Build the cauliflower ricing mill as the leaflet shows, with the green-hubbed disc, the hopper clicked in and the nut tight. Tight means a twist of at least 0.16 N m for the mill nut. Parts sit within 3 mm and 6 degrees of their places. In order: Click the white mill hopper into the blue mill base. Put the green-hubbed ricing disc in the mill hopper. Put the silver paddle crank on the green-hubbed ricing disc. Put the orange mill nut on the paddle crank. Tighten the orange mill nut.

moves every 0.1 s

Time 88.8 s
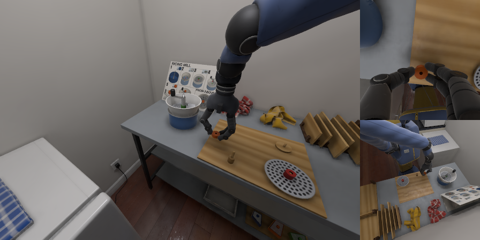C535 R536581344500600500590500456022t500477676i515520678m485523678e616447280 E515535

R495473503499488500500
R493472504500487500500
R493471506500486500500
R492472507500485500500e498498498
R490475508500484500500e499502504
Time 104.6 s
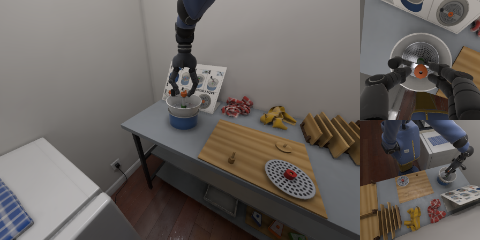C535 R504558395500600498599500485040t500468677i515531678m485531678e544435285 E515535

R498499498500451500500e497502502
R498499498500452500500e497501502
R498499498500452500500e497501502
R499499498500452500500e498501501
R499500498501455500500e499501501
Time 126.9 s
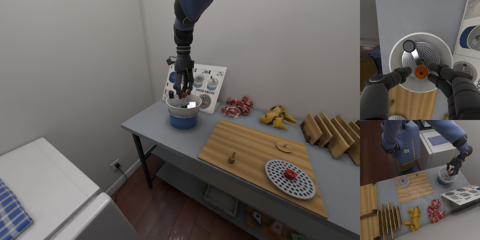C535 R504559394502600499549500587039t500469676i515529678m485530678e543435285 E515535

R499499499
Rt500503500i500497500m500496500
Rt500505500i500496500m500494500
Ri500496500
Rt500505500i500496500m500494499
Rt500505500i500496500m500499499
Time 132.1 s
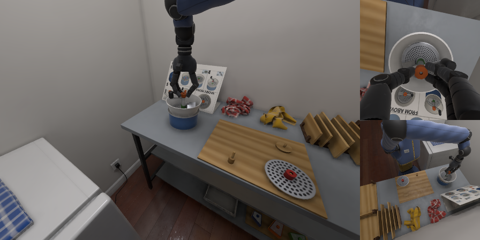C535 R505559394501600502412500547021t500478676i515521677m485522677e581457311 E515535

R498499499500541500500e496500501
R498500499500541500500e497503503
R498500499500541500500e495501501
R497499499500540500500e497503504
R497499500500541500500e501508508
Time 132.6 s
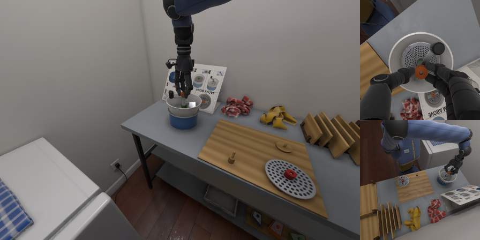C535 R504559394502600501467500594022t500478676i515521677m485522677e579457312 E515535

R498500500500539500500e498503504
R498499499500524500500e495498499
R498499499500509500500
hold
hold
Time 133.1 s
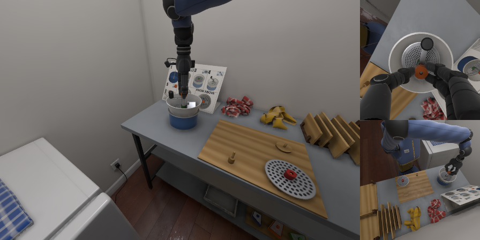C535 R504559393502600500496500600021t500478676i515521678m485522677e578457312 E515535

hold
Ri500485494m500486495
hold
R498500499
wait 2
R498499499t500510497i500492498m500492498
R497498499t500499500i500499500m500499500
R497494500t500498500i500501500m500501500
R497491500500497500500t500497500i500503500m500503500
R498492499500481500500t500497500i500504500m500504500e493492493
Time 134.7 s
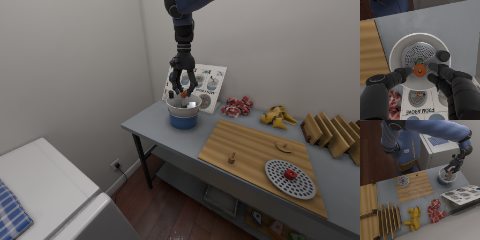C535 R504557394501600502427500568037t500470677i515529678m485530678e573449305 E515535

R500498499500454500500
R500498500500454500500
R500499501500454500500e489490489
R500498500500454500500
R499498499500454500500
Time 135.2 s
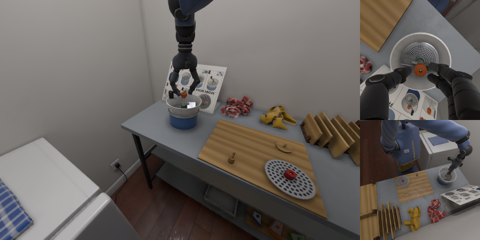C535 R505557394500600501402500482038t500469677i515529678m485530678e568443298 E515535

R498499500500454501500e487492489
R498500500500454501500
R499499500501453500500
R499499500501453500500
R498499500501454500500
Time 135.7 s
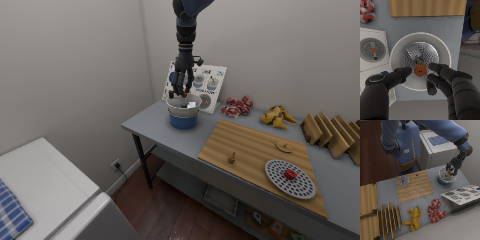C535 R505557395498600501441500419038t500469677i515529678m485530678e560438292 E515535

R498499500500454500500e481494492
R498498500500455500500
R498498500500454500500
R499499500500454501500e480498494
R499499500500454501500
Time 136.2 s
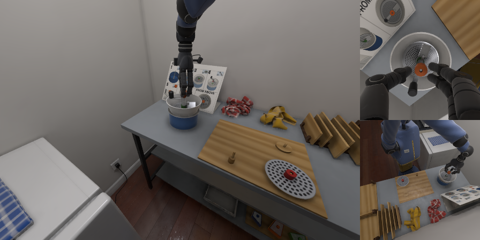C535 R504557395498600498530499405038t500469677i515529678m485530678e549435287 E515535

R498499499501454500500e483499497
R498499499501454500500e491500500
R499499499500454500500e496502503
R498500499500454500500e498503504
R497500499500454500500e498502503
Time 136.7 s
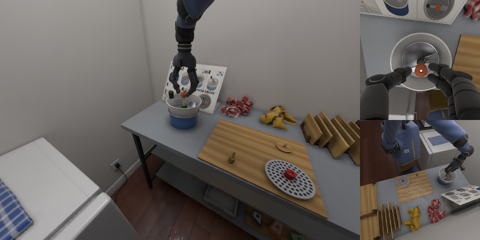C535 R504557395500600498591500459038t500469677i515529678m485530678e544435285 E515535

R498499498500454500500e497502503
R498498499500454500500e497502502
R498499499500454500500e498502503
R499499498500454500500e498502502
R499499498500454500500e498501502
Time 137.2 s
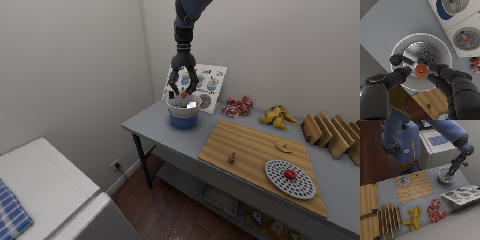C535 R503557395501600498594500534038t500469677i515529678m485530678e542435285 E515535

R499499498500455500500e497501501
R498499498500454500500e498501502
R499500498500456500500e499502502
R499503499500472500500e502502505
R499506498
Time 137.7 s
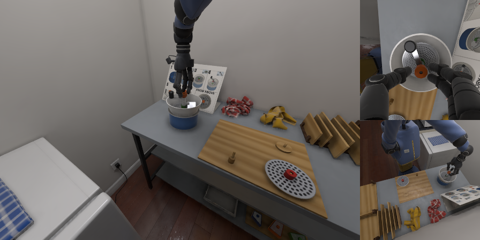C535 R503558394502600499546500589038t500469677i515529678m485530678e542435284 E515535

R499505499e504503507
hold
hold
hold
Rt500504500i500496500m500496500
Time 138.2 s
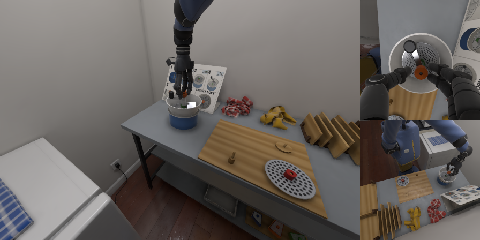C535 R503559394502600499546500589038t500469677i515529678m485530678e543435285 E515535

Rt500505500m500495500
Rt500505500i500495500m500495500
Rt500505500i500495500m500495500
Rt500505500i500496500m500500499
Rt500505500i500495500m500501500
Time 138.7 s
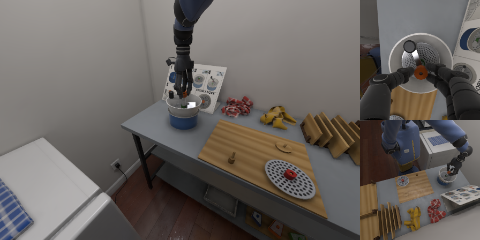C535 R503559394502600499546500589026t500476677i515523678m485526678e543435285 E515535

Rt500499500i500495500
Rt500503499i500498499m500497499
Rt500511496i500493497m500490497
Rt500513495i500492497m500490497
Rt500511496i500493498m500492498
Rt500512496i500492498m500490498
Rt500514495i500491497m500489497
R500498499m500488497
Rt500515494i500490496m500487496
Rt500517494i500489496m500486496
Rt500519492i500488495m500485495
Rt500521491i500486495m500483494
hold
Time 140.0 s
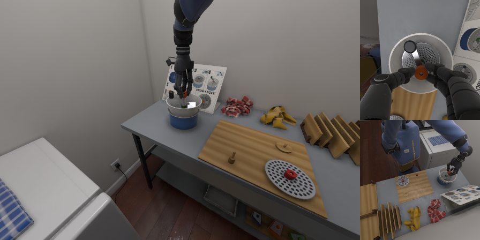C535 R503559394502600499546500589021t500478676i515519677m485525678e543435285 E515535

R500498500500510500500e513505509
R500498500500529500500e534511521
R500499501500543500500e548519532
R500499501500548500500e546523535
R500498500500548499500
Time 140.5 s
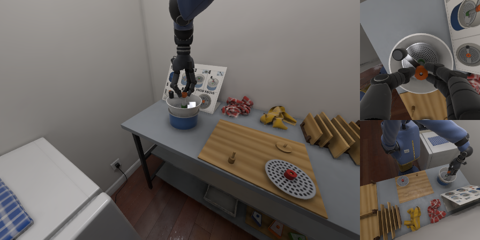C535 R503559395501600499585500553021t500478676i515519677m485525678e560441295 E515535

R499498499500548499500
R499498499500548499500
R499498499500548500500
R499498498500547500500
R499498498499547500500
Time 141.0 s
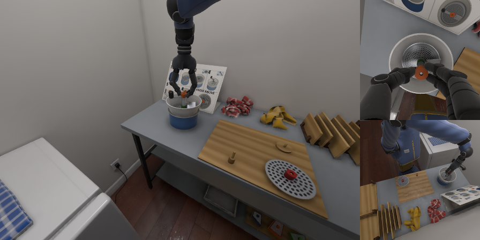C535 R504559395499600499595500469021t500478676i515519677m485525678e571448303 E515535

R498498498499537500500
R497498497500519500500
hold
hold
R497498498499519499500
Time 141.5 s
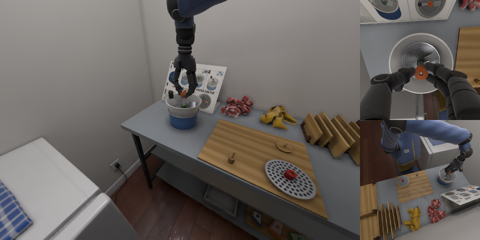C535 R504559395499600499579500439021t500478676i515519677m485525678e574451306 E515535

R498498498499538500500
R498498498500547500500
R498498498500548500500
R497498498500548500500
R497499498500547500500e509515512
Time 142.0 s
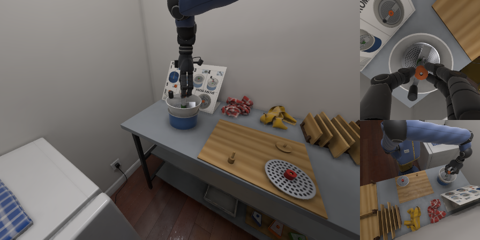C535 R505559395498600499512500401021t500478676i515519677m485525678e582459313 E515535

R496499498500548500500
R495499498500545500500t500520492i500489496
R495499499500528500500
R495499501500511500500m500479493
hold
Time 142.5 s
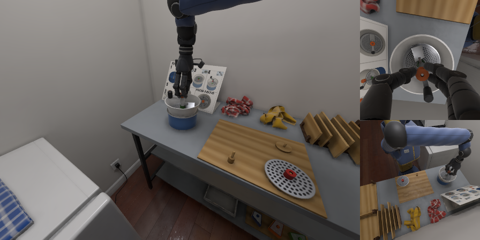C535 R505559395498600500455499411020t500481675i515518677m485528678e585464317 E515535

R496500502
hold
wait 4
R495499502t500514495i500491497m500481495e494496498
R493498502t500505498i500497499m500493498
R493494502t500499500i500501500m500501500e491493497
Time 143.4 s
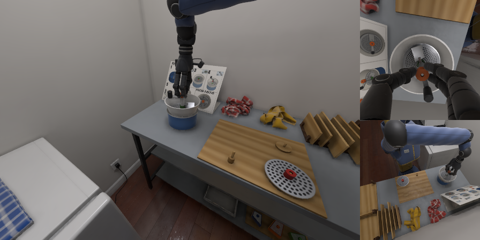C535 R505559395498600500454499411020t500481676i515518677m485528678e584463316 E515535

R493492502501497500500t500498500i500502500m500502500
R494492501501482500500t500497500i500503500m500503500
R495495500501466500500t500496500i500500499m500504500
R496497500500457500500t500492500i500504499
R497498500500456500500t500492501i500504499m500500499e487487490
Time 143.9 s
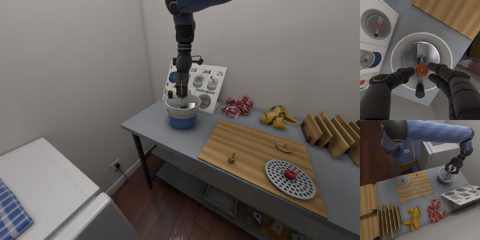C535 R503557395498600499493499400032t500475676i515526678m485533679e580458312 E515535

R498499500500456500500i500505499m500497500
R498499499501456500500i500503500
R498499498501456500500i500501500
R498498498500456500500t500499500m500499500
R498498498500456500500e485487488
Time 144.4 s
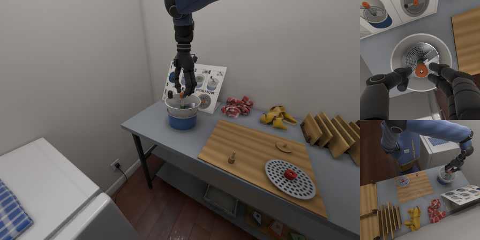C535 R503557395499600498567499426038t500469677i515530678m485530678e573451306 E515535

R498498498500456501500
R499498497500456501500
R499498498500456500500
R499499499501456500500
R499499498501456500500
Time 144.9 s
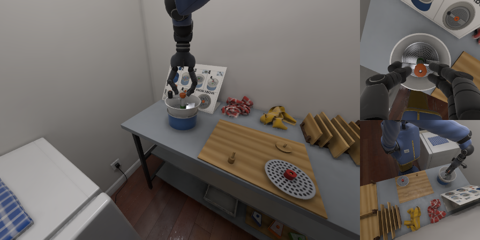C535 R502557394501600498600499498039t500469677i515530678m485530678e565444299 E515535

R500499497500456500500
R499499498500456500500
R498499499500457500500
R499499498500460500500
R499503498500474500500
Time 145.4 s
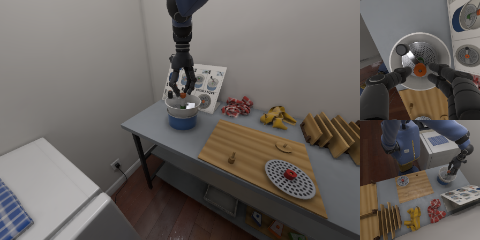C535 R503557393502600499572499569039t500469677i515530678m485530678e556438292 E515535

R499507498500490501500
hold
R500501500
hold
hold
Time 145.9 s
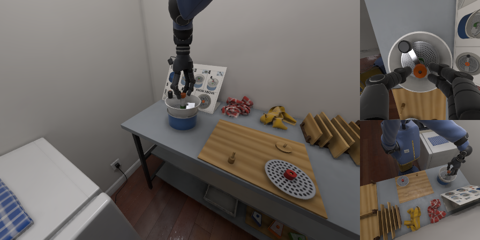C535 R503559393501600499565500576039t500469677i515530678m485530678e556438292 E515535

hold
hold
R497499499
R496499498
R496500498
hold
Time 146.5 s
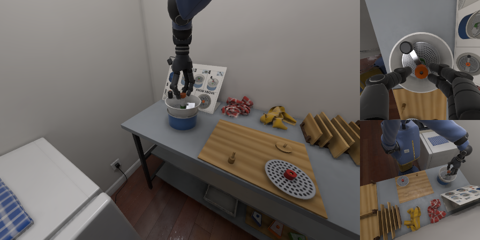C535 R502559393501600499566500575039t500469677i515530678m485530678e556438292 E515535

hold
hold
Rt500505500i500496501m500494500
hold
Rt500505500i500496500m500494500
Rt500505500i500494500m500499500
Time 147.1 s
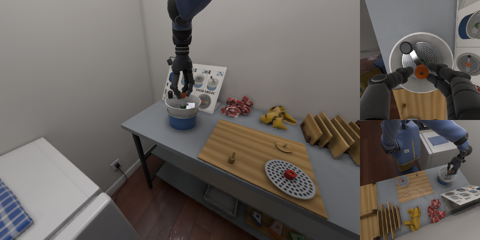C535 R502559393501600499566500575031t500473677i515527678m485526679e556439292 E515535

Rt500505500i500494500
Rt500505500
Rt500503499i500497499m500495499
Rt500511496i500491497m500489497
Rt500518492i500485494m500483494
Rt500520491i500483493m500482493
Rt500516494i500487496m500485496
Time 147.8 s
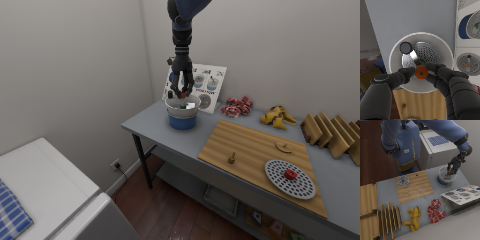C535 R502560393501600499566500575023t500478676i515522678m485524678e556439292 E515535

Rm500486496
Rt500517493i500486495m500484495
R499498499t500519492i500484494m500482494
Rt500520492i500483494
R499498500500510500500e512509512
R499498500500528500500m500482494e522515521
R499498501500542500500
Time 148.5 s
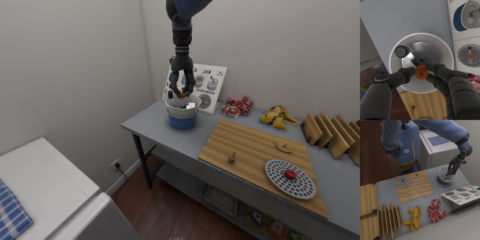C535 R502559393501600499578500562021t500479676i515521678m485524678e561441296 E515535

R499498500500548499500
R499498499500549499500i500488495m500481493
R500499499500549500500
R499499497500539500500i500492497m500476492
R497498496500520500500m500473491
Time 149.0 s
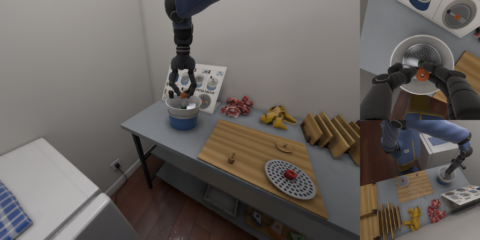C535 R502560394500600498599500483018t500482675i515514676m485530679e569448303 E515535

R496498496i500495499
hold
hold
hold
hold
hold
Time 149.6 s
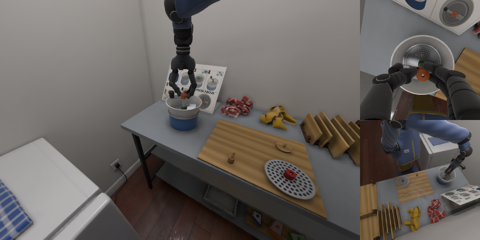C535 R503559394500600498598499481018t500483675i515515677m485531679e570448304 E515535

hold
hold
Rt500514494m500472491
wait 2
Rm500471490
hold
Rt500512495i500496498m500477493
R497497496t500505498i500498499m500489497
R499495493t500499500i500501500m500501500
R500493492t500498500i500502500m500502500
R499492494500501500500t500498500i500504500m500503500
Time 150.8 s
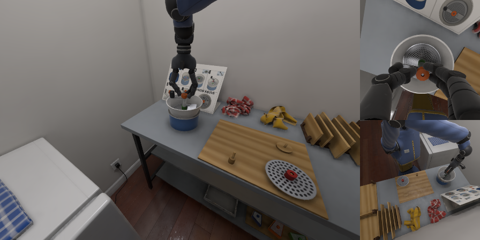C536 R503558392500600499598500481023t500480676i515517677m485533680e572447302 E515535

R499493496499514500500t500497500i500504500m500504500
R498496497499531500500t500493500i500508500m500502499
R499499498500541500500i500508500m500500499
R499499498500544500500t500494501i500508500m500496499
R498500498500544500500m500494499
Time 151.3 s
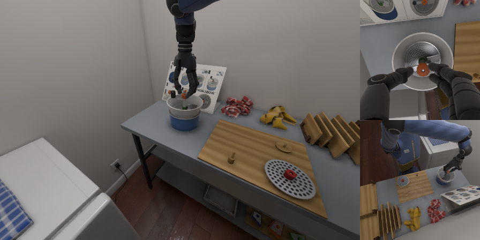C535 R504557393498600499570500429036t500472676i515529678m485533679e577452307 E515535

R497501499499542500500m500493500
R498503499499528500500
R499505499500512500500i500499501m500497500
R499504499i500498501
Ri500497501
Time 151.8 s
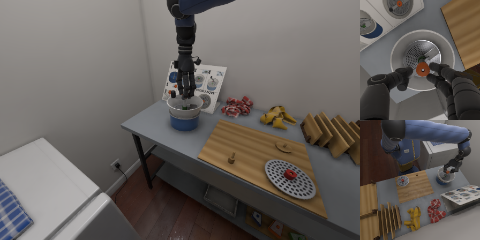C535 R504559392498600499542500409035t500472677i515531679m485527678e582457311 E515535

Ri500497500
Ri500496500
Ri500496499
Ri500495499
hold
Ri500495499
hold
Ri500494499
Ri500494498
Ri500493498
R502500500
R504500500i500493498
hold
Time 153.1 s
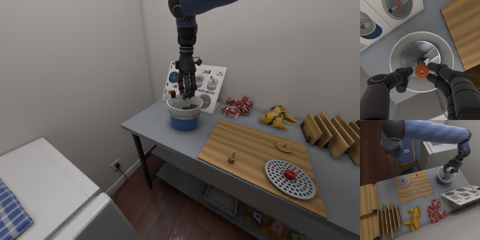C535 R505559392498600499543500410033t500472677i515527678m485527678e583457311 E515535

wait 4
Ri500498500
hold
Ri500499500
Rt500505500m500494500
R499499499i500501500
Rt500505500m500498500
Rt500505500m500500499
R498499499t500504498i500497499m500495498
Rt500511495i500491497m500487496
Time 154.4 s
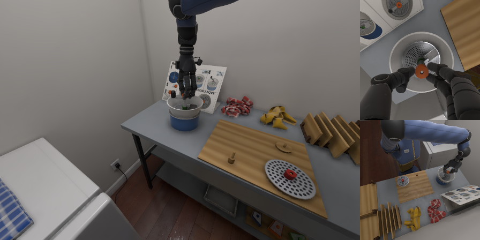C535 R505559392498600499543500410026t500477677i515526678m485525678e583457311 E515535

Rt500517493i500485496m500482495
Rt500514495i500489497m500486496
hold
Rt500516494i500490497m500486495
Rt500518493i500488496m500484495
Rt500520492i500486496m500482494
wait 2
R499498499500501500500
R499498499500503500500
R499499499500505500500
R499499499500505500500
